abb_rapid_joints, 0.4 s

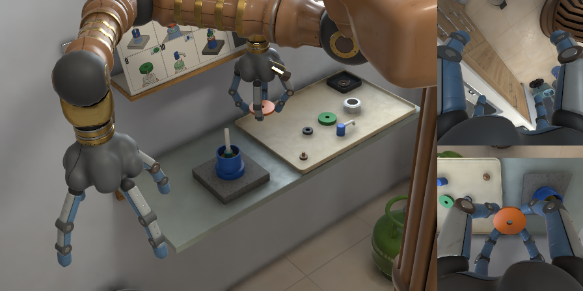R joints -16 62 -71 80 59 -102 21, 503 319 188, 0 -1 -100, 38 93 -1, 67, tips 0 -44 178, 43 0 178, 0 43 178, -44 -1 178. L joints 51 92 80 119 -96 -97 -46, -65 729 400, 0 0 -100, 57 -82 0, 195, tips 0 110 179, 110 0 179, 0 -110 179, -110 0 179. Torso joints 405. Camera -844 660 1107, 79 -12 -60, -21 -97 -8
T_ROB_R: MoveAbsJ [-16.4,62.3,-70.7,80.5,58.8,-102.4,20.8], vmax, fine, tool0;
T_ROB_R: g_MoveTo 67.4;
T_ROB_R: Set_thumb [0.0,-44.0,178.2];
T_ROB_R: Set_index [43.0,-0.5,178.2];
T_ROB_R: Set_middle [0.0,43.0,177.8];
T_ROB_R: Set_ring [-43.9,-0.7,178.1];
T_ROB_L: MoveAbsJ [51.1,92.4,80.5,118.7,-96.4,-97.1,-45.7], vmax, fine, tool0;
T_ROB_L: g_MoveTo 195.4;
T_ROB_L: Set_thumb [0.0,109.8,178.8];
T_ROB_L: Set_index [109.8,0.0,178.8];
T_ROB_L: Set_middle [0.0,-109.9,178.8];
T_ROB_L: Set_ring [-109.8,0.0,178.8];
Set_torso [405.1];

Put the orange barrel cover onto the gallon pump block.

T_ROB_R: MoveAbsJ [-28.1,65.7,-67.8,70.2,59.0,-100.5,22.5], vmax, fine, tool0;
T_ROB_R: g_MoveTo 52.4;
T_ROB_R: Set_thumb [0.0,-38.2,176.7];
T_ROB_R: Set_index [32.5,-0.3,174.7];
T_ROB_R: Set_middle [0.0,33.8,175.0];
T_ROB_R: Set_ring [-34.0,-0.5,175.0];
T_ROB_L: MoveAbsJ [51.1,92.5,80.4,118.8,-96.4,-97.1,-45.7], vmax, fine, tool0;
